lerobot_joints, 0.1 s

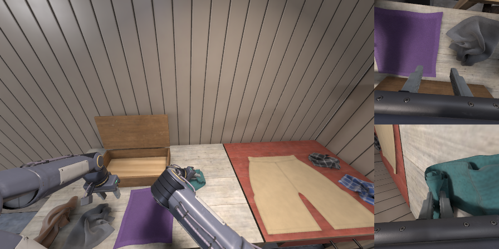R joints -48 91 -42 71 -27 57 37, 553 -116 35, 23 -77 -59, -17 57 -80, 10. L joints -34 13 -51 115 -11 52 -9, 368 310 221, 0 -1 -100, 0 100 -1, 51. Torso joints 563. Base. Camera 61 -5 796, 83 -6 -56, -8 -100 0
{"right_j1.pos": -47.9, "right_j2.pos": 90.8, "right_j3.pos": -42.3, "right_j4.pos": 71.1, "right_j5.pos": -27.3, "right_j6.pos": 56.9, "right_j7.pos": 37.0, "right_grip.pos": 9, "left_j1.pos": -34.3, "left_j2.pos": 12.9, "left_j3.pos": -50.9, "left_j4.pos": 115.1, "left_j5.pos": -11.4, "left_j6.pos": 51.5, "left_j7.pos": -9.0, "left_grip.pos": 46, "t1.pos": 563.2, "forward.pos": 0.0, "left.pos": 0.0, "turn_left.pos": 0.0}

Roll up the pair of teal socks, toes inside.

{"right_j1.pos": -48.9, "right_j2.pos": 92.1, "right_j3.pos": -42.4, "right_j4.pos": 70.8, "right_j5.pos": -27.7, "right_j6.pos": 57.1, "right_j7.pos": 37.7, "right_grip.pos": 6, "left_j1.pos": -34.3, "left_j2.pos": 12.9, "left_j3.pos": -50.9, "left_j4.pos": 115.1, "left_j5.pos": -11.4, "left_j6.pos": 51.5, "left_j7.pos": -9.0, "left_grip.pos": 46, "t1.pos": 563.2, "forward.pos": 0.0, "left.pos": -0.1, "turn_left.pos": 0.0}
